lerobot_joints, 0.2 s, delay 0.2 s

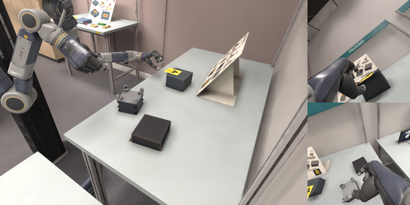R joints -35 33 -7 117 -11 -102 85, 443 84 250, 22 73 -65, 87 -45 -21, 28, tips 15 17 125, 15 77 126, 6 43 74, -10 40 66, -21 39 60. L joints 83 17 -24 68 110 -66 -101, 463 516 89, 88 -5 -46, -46 3 -89, 21, tips 15 -22 124, 15 -73 125, 6 -43 74, -10 -40 67, -21 -39 60. Torso joints 611. Base. Camera 914 -360 527, -40 71 -58, 86 50 3
{"right_j1.pos": -35.3, "right_j2.pos": 33.2, "right_j3.pos": -7.1, "right_j4.pos": 116.6, "right_j5.pos": -10.7, "right_j6.pos": -101.5, "right_j7.pos": 84.8, "right_grip.pos": 29, "right_thumb_x.pos": 15.2, "right_thumb_y.pos": 17.4, "right_thumb_z.pos": 124.6, "right_index_x.pos": 15.2, "right_index_y.pos": 77.1, "right_index_z.pos": 126.0, "right_middle_x.pos": 6.4, "right_middle_y.pos": 43.4, "right_middle_z.pos": 74.4, "right_ring_x.pos": -10.0, "right_ring_y.pos": 39.9, "right_ring_z.pos": 66.1, "right_little_x.pos": -20.9, "right_little_y.pos": 39.1, "right_little_z.pos": 59.5, "left_j1.pos": 83.2, "left_j2.pos": 17.0, "left_j3.pos": -23.6, "left_j4.pos": 68.0, "left_j5.pos": 110.0, "left_j6.pos": -66.2, "left_j7.pos": -101.4, "left_grip.pos": 22, "left_thumb_x.pos": 15.1, "left_thumb_y.pos": -21.5, "left_thumb_z.pos": 124.1, "left_index_x.pos": 15.5, "left_index_y.pos": -72.5, "left_index_z.pos": 125.2, "left_middle_x.pos": 6.3, "left_middle_y.pos": -43.2, "left_middle_z.pos": 74.5, "left_ring_x.pos": -9.7, "left_ring_y.pos": -40.3, "left_ring_z.pos": 66.5, "left_little_x.pos": -21.2, "left_little_y.pos": -39.4, "left_little_z.pos": 59.6, "t1.pos": 611.5, "forward.pos": 0.0, "left.pos": 0.0, "turn_left.pos": 0.0}

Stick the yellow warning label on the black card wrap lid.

{"right_j1.pos": -35.3, "right_j2.pos": 33.2, "right_j3.pos": -7.1, "right_j4.pos": 116.7, "right_j5.pos": -10.7, "right_j6.pos": -101.5, "right_j7.pos": 84.8, "right_grip.pos": 29, "right_thumb_x.pos": 15.4, "right_thumb_y.pos": 16.5, "right_thumb_z.pos": 124.3, "right_index_x.pos": 15.2, "right_index_y.pos": 77.7, "right_index_z.pos": 126.0, "right_middle_x.pos": 6.3, "right_middle_y.pos": 43.6, "right_middle_z.pos": 74.9, "right_ring_x.pos": -10.1, "right_ring_y.pos": 40.3, "right_ring_z.pos": 66.2, "right_little_x.pos": -20.5, "right_little_y.pos": 39.2, "right_little_z.pos": 59.6, "left_j1.pos": 77.2, "left_j2.pos": 19.6, "left_j3.pos": -23.5, "left_j4.pos": 62.9, "left_j5.pos": 113.5, "left_j6.pos": -61.9, "left_j7.pos": -105.6, "left_grip.pos": 22, "left_thumb_x.pos": 15.2, "left_thumb_y.pos": -21.5, "left_thumb_z.pos": 124.0, "left_index_x.pos": 15.4, "left_index_y.pos": -72.6, "left_index_z.pos": 125.2, "left_middle_x.pos": 6.3, "left_middle_y.pos": -43.2, "left_middle_z.pos": 74.6, "left_ring_x.pos": -9.7, "left_ring_y.pos": -40.3, "left_ring_z.pos": 66.6, "left_little_x.pos": -20.8, "left_little_y.pos": -39.4, "left_little_z.pos": 59.4, "t1.pos": 611.5, "forward.pos": 0.0, "left.pos": -0.2, "turn_left.pos": 0.0}
